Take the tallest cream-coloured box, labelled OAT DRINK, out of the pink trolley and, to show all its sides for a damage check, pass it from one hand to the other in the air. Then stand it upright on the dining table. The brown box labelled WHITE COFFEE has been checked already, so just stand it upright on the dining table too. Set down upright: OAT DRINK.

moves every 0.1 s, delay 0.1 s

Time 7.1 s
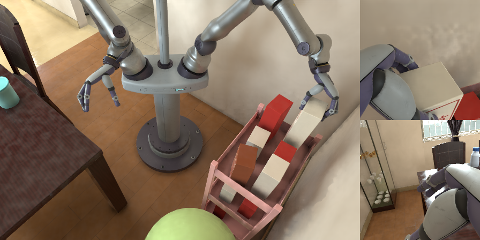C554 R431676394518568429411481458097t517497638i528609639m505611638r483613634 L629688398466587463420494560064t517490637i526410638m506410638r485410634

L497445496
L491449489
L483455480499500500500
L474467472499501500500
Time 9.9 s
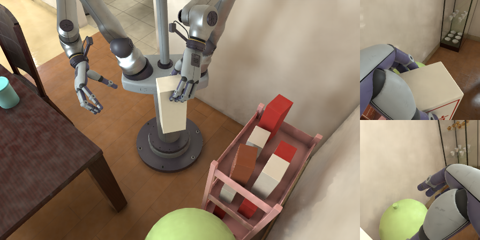C554 R435671400576560476474494404106t516490636i528612638m505612638r483613634 L491657397450587495482495598064t517490637i526410638m505410638r485410634

R498501501502488500500 L447507506501510500500
R496502500503488500500 L447507505500509501500
R495503500503489500500 L449507506500509501500
R495503499502490500500 L455507505500508501500
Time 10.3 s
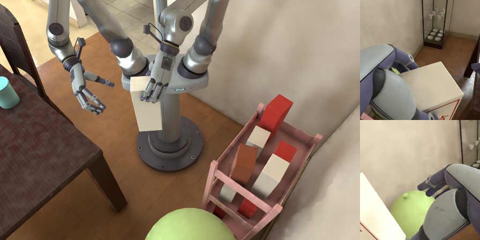C554 R433671402579561492491498400106t516490636i528612638m505612638r483613634 L468661400450587503496494600064t517490637i526410638m505410638r485410634

R497502500502493500500 L467504504500505501500
R498501500501496500500 L482502502500503501500
L493500501
R500500500
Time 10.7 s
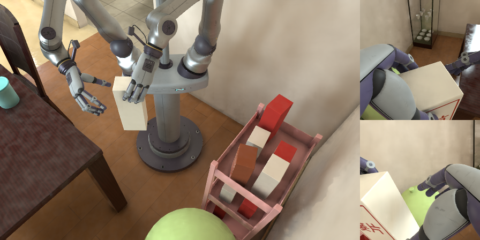C554 R432672402579561500500500400106t516490636i528612638m506612638r483613634 L455663402450586507503494600064t517490637i526410638m505410638r485410634

hold
Rt500501501
R506503500t500506501i500496500m500496500r500495500 Lt500480498i500511499
R515508500501500501500t500505501 Lt500482498i500510499m500507498r500503499
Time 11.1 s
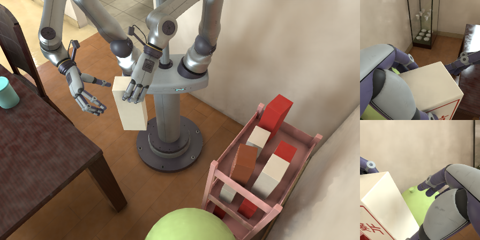C554 R432672402579561500500500400105t516490636i528612638m506612638r483613634 L455663402450586507503494600064t517490637i526410638m505410638r485410634

R524514500t500503501i500496500m500496500r500495500 Lt500483499i500509499
R529519500i500496500m500496500r500496500 Lt501484499i500509499
R528519500500499500500t500499499i500496500m500496500 Li500508499m500506499r500502500
R524517500t500501499 Lt501485499
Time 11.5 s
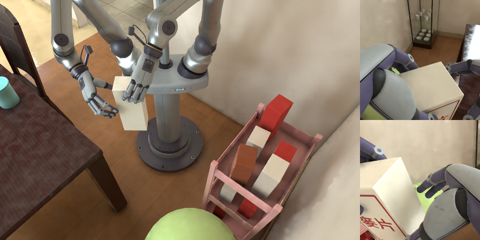C554 R443679402578562501501501400095t517495638i528606638m505607638r483606634 L455663402450586507503494600065t517491637i526410638m506410637r485410634

R518514500500500500500t500502499
R512510500t500499500 Li500508500
R507506500t500504501i500497500m500498500
Rt500501500i500501500m500501500 Li500507500
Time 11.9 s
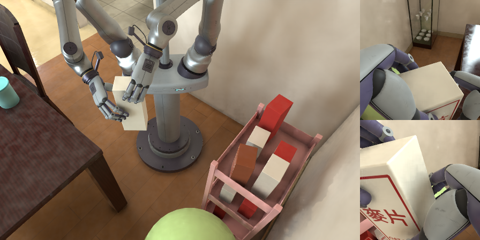C554 R450684402578562501501501400092t517496637i527604638m506605638r483605634 L455663402450586507503494600065t517491637i526410638m505410638r485410634

Rt500506500i500499500m500499499 Lr500502500
Rt500509501i500496501m500498500
Rt500498500i500501500m500499500 Lt501486499i500508499m500506499
Rt500501499i500497499m500495500r500495500
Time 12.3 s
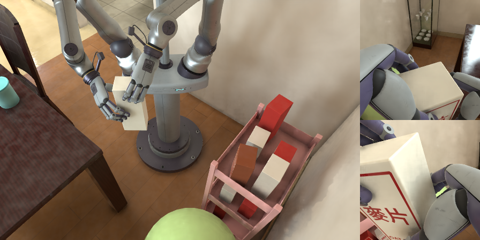C554 R451685402578562501501501400082t517503638i527601639m506603638r483605634 L455663402450586507503494600065t517491637i526410638m505410638r485410634

Rt500499499i500499499m500495500
Ri500497500m500495500r500495500
Rt500504500i499494500m500495500r500495500
Rm500495500r500495500
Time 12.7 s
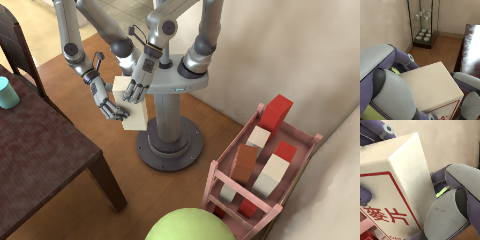C554 R450685402578562501501501400081t517502637i527600638m506599638r484601634 L455663402450586507503494600065t517491637i526410638m505410638r485410634

Rt500504500m500495500r500495500
Rt500504500i500495500m500495500r500495500
Rt500504500i499495500m500495500r500495500
Rt500504500i500495500m500500499r500495500
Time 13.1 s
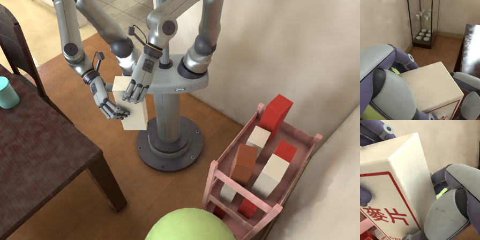C554 R450685402578562501501501400070t517507637i526594638m505593638r484594634 L455663402450586507503494600065t517491637i526410638m506410638r485410634

Rt500499500i500499500m500499500r500495500
Rt500506500i500496500m500497500r500495500
Rt500514500i499492500m500495500r500498500
Rt501520498i499490499m500494499r500498500
hold
Rt501519498i499489499m500493499 Li500506500m500505499
Rt501525497i499485498m500491498r500496499 L500500500t500493500i500503500m500502500r500501500
Rt501526496i499484498 Lt500501500i500500499m500499500r500499500
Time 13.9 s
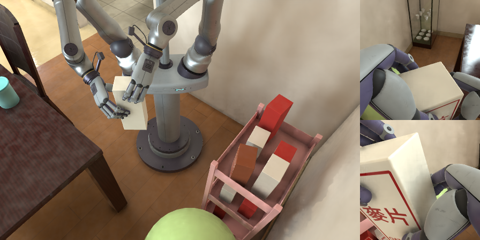C554 R451685402578562501501501400064t517510637i526591638m505591638r485591634 L455663402450586507503494600065t517491637i526410638m506410638r485410634

Rt501528496i499483498m500489498 Li500499500
Lt500502500i500498500m500498500r500498500
Lt500502500i500498500m500498500r500497500
Lt500503500i500497500m500496500r500496500
Lt500508500i501491500m500490500r499490500
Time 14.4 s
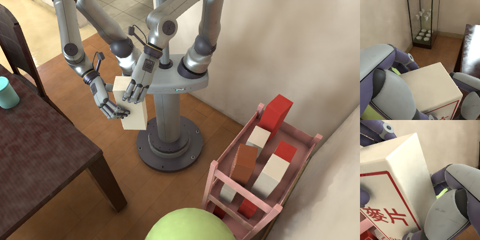C554 R450685402578562501501501400063t517510637i526590638m505590638r485590634 L455663402450586507503494600070t517494637i526408638m506408638r485408634

Lt500512500i501486500m500486500r499485500
Lt500513500i501484500m500484500r499484500
Lt500507500
Lm500495500
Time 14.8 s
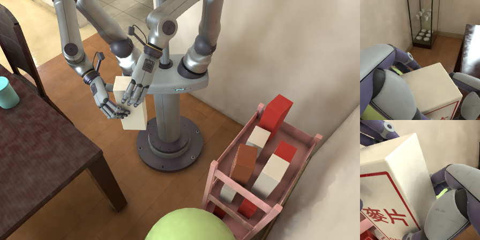C554 R451685402578562501501501400063t516510637i526590638m505590638r485590634 L455663402450586507503494600097t517506637i528393638m506393638r483393634

hold
R496500501500501500500 L504493499
R490501502500502500500 L510483498
R480503504500503500500 L519477497500499502500
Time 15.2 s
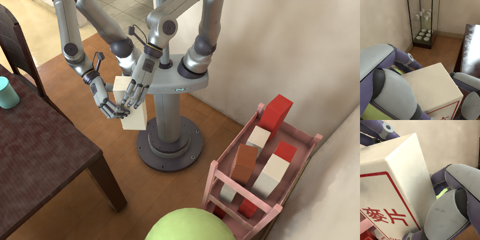C554 R450685402578562501501501400063t516510637i526590638m505590638r485590634 L456662402450586507503494600104t517509637i528388638m506388638r483388634

R471506506500504500500 L528478496501500507500
R465507508500506500500 L534484496500500512500
R460508508500507500500 L534495494499498516500
R457509509500507500500 L533502493498495516500
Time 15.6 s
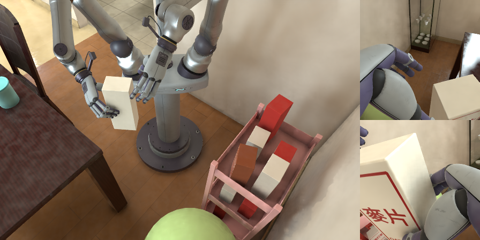C554 R440687404578562497495501400063t516510637i526590638m506590638r485590633 L465653401443582507504494600104t517509637i528388638m506388638r483388634

R456509509500507500500 L534505491496493515500
R456509509500506500500 L537505491495491514500
R457509508501506500500 L539507490495488512500
R457509509501507500500 L539508488495487510500
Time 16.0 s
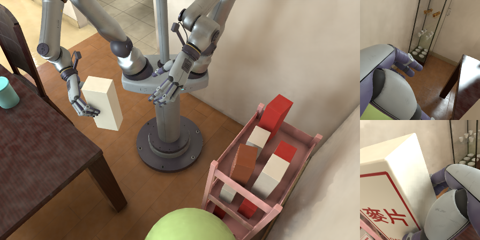C554 R419691407577562487483500401063t516510637i526590638m506590638r485590633 L481653396423564496495500600104t517509637i528388638m506388638r483388634

R457509509500507500500 L539509485495486508500
R456509509500507500500t503529496 L541511481496484507500
R457509509500507500500 L543514479496483505500
R457509508500507500500 L544516479497483503500
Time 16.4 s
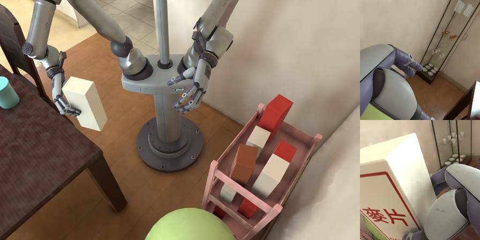C554 R402695410576562480474500403063t516510637i526590638m506590638r485590633 L496656391419553477476505597104t517509637i528388638m506388638r483388634

R456509508500507500500 L544517480498482501500
R457509509500507500500 L544519482499482499500
R458509509500507500500 L544520485501483498500
R457509509500508500500 L544522488502482498500
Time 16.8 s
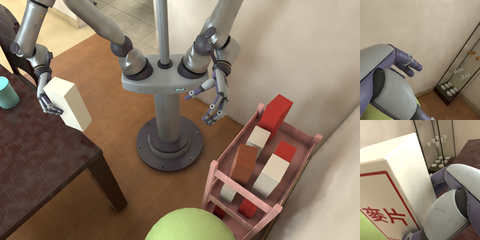C554 R382699413573562472464500407063t517510637i526590638m506590638r485590633 L515662381425548454451508587104t517509637i528388638m506388638r483388634

R457510509500508500500 L543523491503482497500
R457510508500507500500 L542524494504483497500
R458510508500507500500 L542524496505484496500
R457511509500507500500 L541526500507484496500
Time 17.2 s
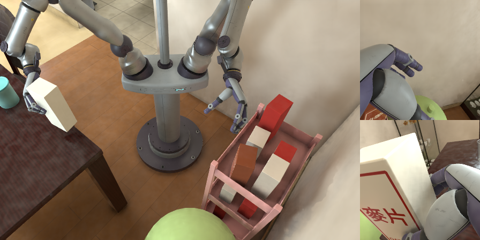C554 R361704417569562462453500412063t517510637i526590638m506590638r485590633 L538672376444552436428507569104t517509637i528388638m505388638r483388634

R457511509500507500500 L540526503508484496500
R460511508500507500500 L538526506509484496500
R463511507500507500500 L537527509510485497500
R468512506500506500500 L534527511510486497500
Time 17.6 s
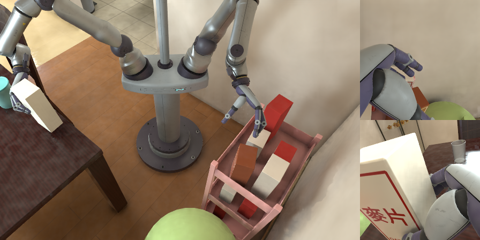C554 R342708420565561456444500417063t517510637i526590638m505590638r485590633 L556684377463563431414504550104t517509637i528388638m506388638r483388634

R474512506500504500500 L531526513511487497500
R483511504500503500500 L524522512510490498500
R491510502 L517516510508493499500
R497508500 L510510507505496499500
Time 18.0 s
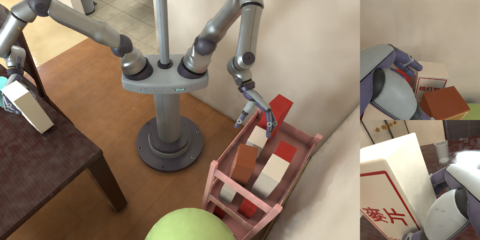C554 R330714422562561451438500421063t517510637i526590638m506590638r485590633 L570696382478574436406501534104t517509637i528388638m505388638r483388634

L504504503502498500500
hold
hold
hold
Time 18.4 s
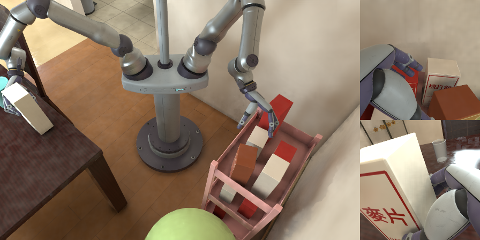C554 R329716422562561451438500422063t517510637i526590638m505590638r485590633 L573698384481577439405500530104t517509637i528388638m505388638r483388634

hold
R500501500
R500503500
R500505500
R500505500
R500505500
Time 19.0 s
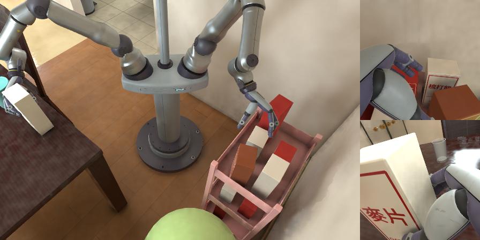C554 R329717422562561451438500422063t517510637i526590638m506590638r485590633 L573698384481577439405500530104t517509637i528388638m505388638r483388634

R500505501
R500506501
R500507500t501529496i499484498
R500500500
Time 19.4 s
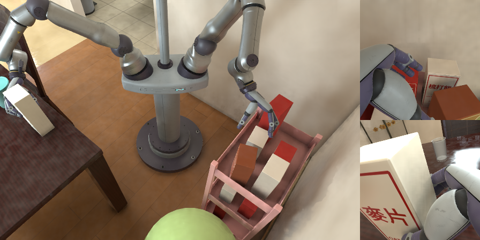C554 R329719422562561451438499422063t518510637i526590638m505590638r485590633 L573698384481577439405500530104t517509637i528388638m505388638r483388634

hold
hold
R500500500
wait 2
Rt500516499i500491499m500495499r500498500
Rt500501500i500499500m500499500r500499500
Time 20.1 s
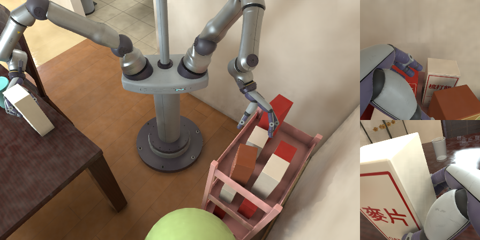C554 R329719422562561451438500422063t517510637i526590638m506590638r485590633 L573698384481577439405500530104t517509637i528388638m505388638r483388634

Rt500499500i500501500m500501500r500501500
Rt500499500i500502500m500502500r500502500
Rt501500500i500502500m500503500r500503500
Rt500499500i500503500m500503500r500503500
Rt500494500i501508500m500508500r499509500
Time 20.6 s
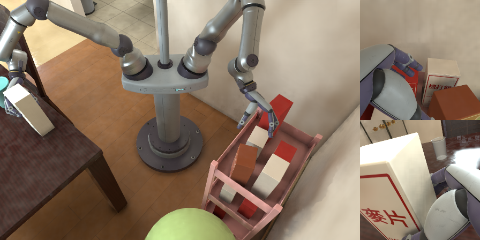C554 R329719422562561451438500422069t517506637i526592638m506592638r485592634 L573698384481577439405500530104t517509637i528388638m505388638r483388634

Rt500488499i501513500m500513500r499513500
Rt500483499i501512501m500516500r499516500
Rt500489500i501509501m500513500r499513500
Ri500505500
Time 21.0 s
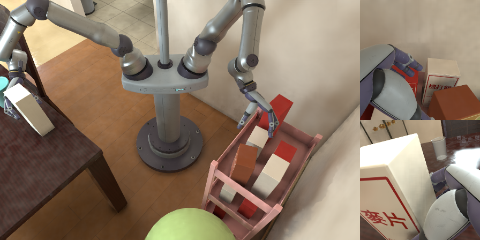C554 R329719422562561451438500422099t517491636i527606638m506608638r483608634 L573698384481577439405500530104t517509637i528388638m506388638r483388634

Ri501505499
R498497502t500502500
R492492506
R485486513i500501500
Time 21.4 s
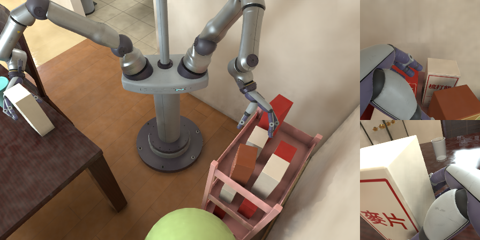C554 R329718423562561451438500422105t517491636i528611638m505612638r483613634 L573698384481577439405500530104t517509637i528388638m506388638r483388634

R480480521
R478477528
R478479533
R480482535
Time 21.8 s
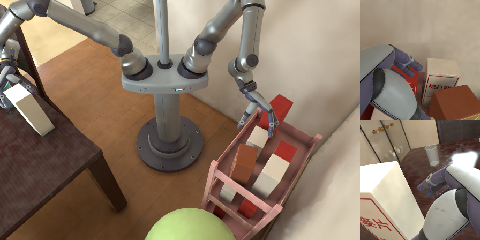C554 R321710431562562451438500422105t517491636i528612638m506612638r483613634 L573698384480577439405500530104t517509637i528388638m506388638r483388634

R482485534500499500500
R486488529
R490492522
R494494513
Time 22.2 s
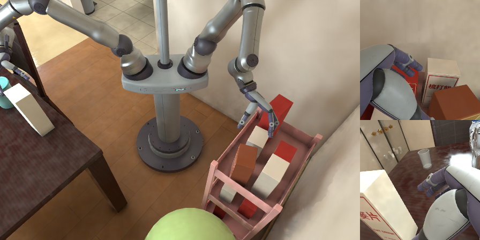C554 R313703445562562452438500421105t517491636i528612638m505612638r483613634 L573698384480577439405500530104t517509637i528388638m505388638r483388634

R498498505
hold
R500500500
hold
L498504496t500495500i499505500m500505500r500504500
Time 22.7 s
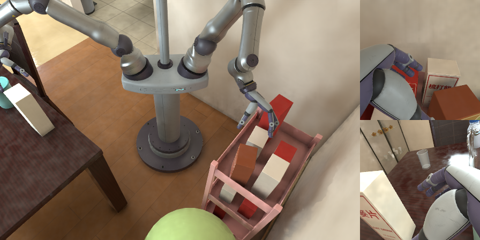C554 R311702449562562452439500421105t517491636i528612638m506612638r483613634 L573698384481577439405500530104t517509637i528388638m505388638r483388634

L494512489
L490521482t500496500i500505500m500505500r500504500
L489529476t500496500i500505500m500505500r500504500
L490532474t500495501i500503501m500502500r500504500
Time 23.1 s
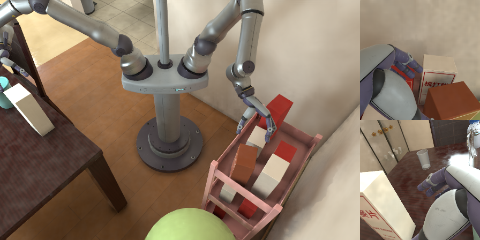C554 R311702449562562452439500421105t517491636i528612638m505612638r483613634 L571703379480577439405499530094t517504637i528394638m505393638r483392634

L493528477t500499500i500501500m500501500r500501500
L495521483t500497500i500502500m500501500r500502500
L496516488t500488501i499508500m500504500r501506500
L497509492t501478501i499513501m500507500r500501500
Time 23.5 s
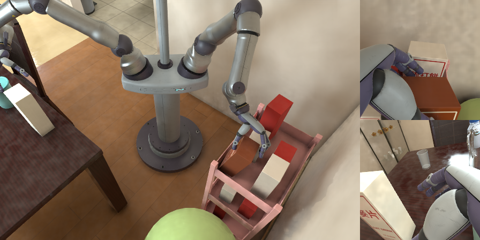C554 R311702449562562452439500421105t517491636i528612638m505612638r483613634 L567715370480577439405499530088t517501637i527397638m505396638r483395634

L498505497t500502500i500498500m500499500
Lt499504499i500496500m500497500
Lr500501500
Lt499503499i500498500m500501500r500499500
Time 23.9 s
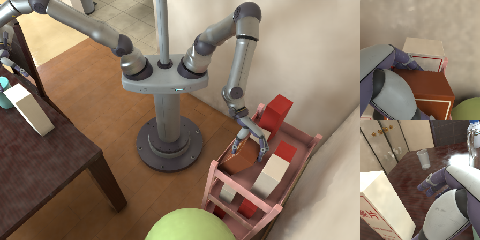C554 R311702449562562452439500421105t517491636i528612638m506612638r483613634 L567717368480577439405499530083t517498638i527398638m505399638r483395634

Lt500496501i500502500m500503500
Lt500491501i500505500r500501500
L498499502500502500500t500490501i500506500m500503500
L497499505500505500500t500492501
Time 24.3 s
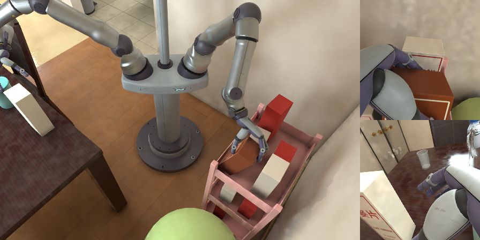C554 R311702449562562452439500421105t517491636i528612638m506612638r483613634 L567718368480577439405499530087t516501637i527397638m505399638r483394634

L494499510501508499500t500495500i500503500m500502500
L492498514502511499500t500497500i500501500
L490500515502512499500t500499500i500501500
L491501514502512499500i500501500m500501500
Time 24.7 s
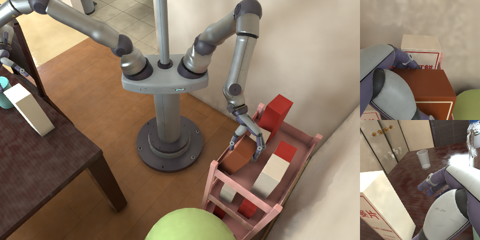C554 R311702449562562452439500421105t517491636i528612638m505612638r483613634 L564718372474578443409500541079t517496637i527400638m505401638r483396634

L491501512502511499500t500504499i500498500m500496500r500501500
L494501511502508499500t500504499i500497500m500495500r500501500
L502500497500498500500t500504499r500501500
Lt500502500r500499500
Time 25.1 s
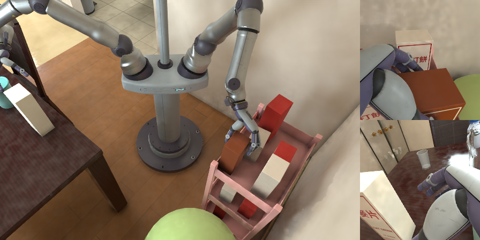C554 R311702449562562452439500421105t517491636i528612638m505612638r483613634 L560718378467580450416500555084t517499637i527399638m506399638r484397634

Lr500499500
Lt500499501
L500500500
L500500501t500499500i500503500m500503500r500503500
L499500502500502500500t500501500i500505500m500505500r500505500
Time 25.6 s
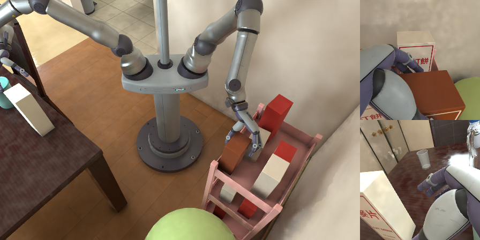C554 R311702449562562452439500421105t517491636i528612638m506612638r483613634 L561718376469579448414500551088t516502637i527398638m506397638r483396634

L497500503500504499500
L497500505501505499500i500505500m500505500r500505500
L496501505501506499500i500505500m500505500r500505500
L497501504501505499500i500505500m500505500r500505500
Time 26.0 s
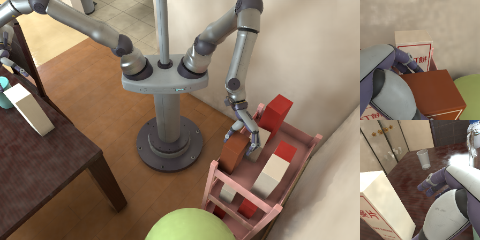C554 R311702449562562452439500421105t517491636i528612638m505612638r483613634 L560718377467580449416500555085t516503637i527402638m505402638r484401634

L498500503501503500500i500505500m500505500r500505500
Li500505500m500505500r500505500
Li500505500m500505500r500505500
Li500505500m500505500r500505500
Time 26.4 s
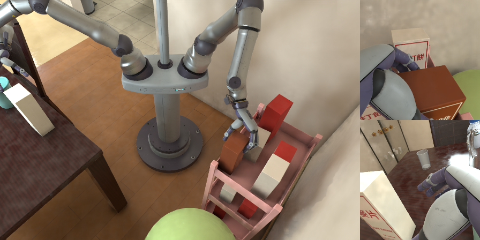C554 R311702449562562452439500421105t517491636i528612638m506612638r483613634 L559718379465581453420500560078t516503637i526409638m505409638r485408634

Lt500496501i500502500m500501500r500506500
Lt501487501i500505499m500502499r500502500
Lt501478501i499510499m500505499r500503500
Lt501475499i499513498m500507498r500505499
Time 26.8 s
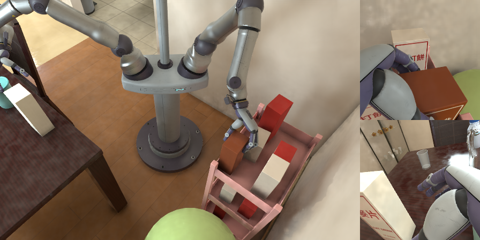C554 R311702449562562452439500421105t517491636i528612638m506612638r483613634 L559718379465581453420500560070t516498638i526413638m505411638r485412634

Lt501480499i499513498
Lt501478498i499516497m500510498r500506499
Lt500477498i499517497m500511498
L500498500
L500492500
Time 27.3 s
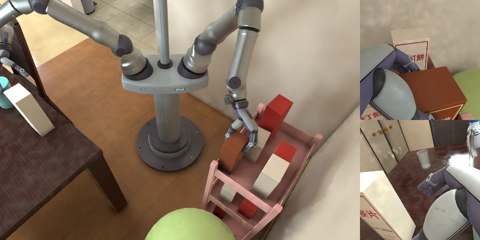C554 R311702449562562452439500421105t517491636i528612638m505612638r483613634 L559718379465581453420500560063t516494637i526415637m506414637r485413634

L500485500
L501477500
L502471500
L502467500
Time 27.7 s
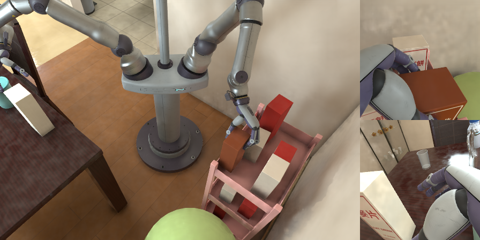C554 R311702449562562452439500421105t517491636i528612638m506612638r483613634 L559711379465581452420500559063t516495637i525416637m505415637r485413634

L502466499t502475499i499514498m500508499r500505500
L501465499
L497464499500502500500
L483464500500504500500
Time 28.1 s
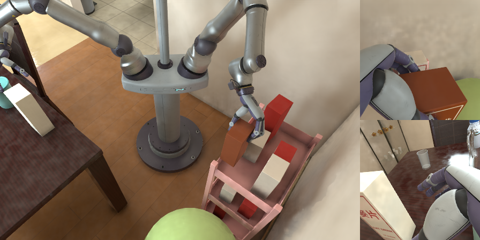C554 R311702449562562452439500421105t517491636i528612638m506612638r483613634 L559696378465581453420500560064t516495637i525416638m505415638r485414634

L468468501500505501500
L455479502500507501500
L449490503500508500500
L445498504500508500500
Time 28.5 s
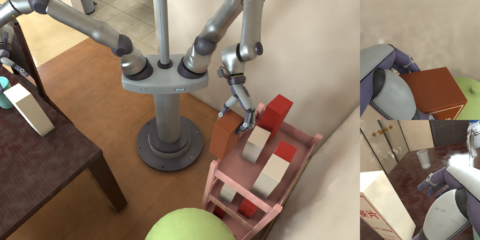C554 R311702449562562452439500421105t517491636i528612638m506612638r483613634 L547685379462581455424500565064t517495637i525416638m505415638r485414634

L445501504500508501500
L446502503500508501500
L446502503500508500500
L446502503500508500500
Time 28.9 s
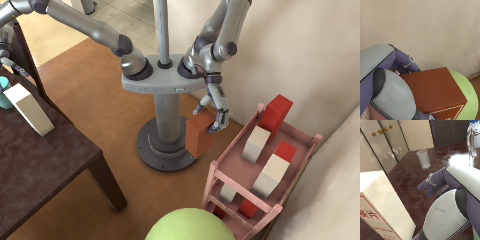C554 R311702449562562452439500421105t517491636i528612638m505612638r483613634 L520685380456581461433500574064t517495637i525416638m506415638r485414634

L446503503500508501500
L446504503500508501500
L446504503500508501500
L446503502500507501500
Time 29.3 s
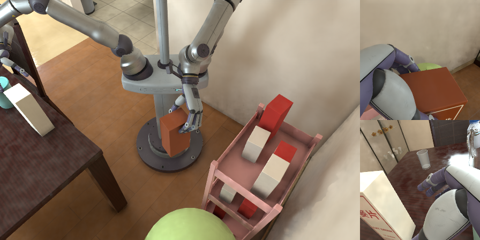C554 R311702449562562452439500421105t517491636i528612638m505612638r483613634 L496686382452581466442500582064t517495637i525416638m505415638r485414634

L446503502500507500500
L445504503500508500500
L447505503499508501500
L446505502499508501500
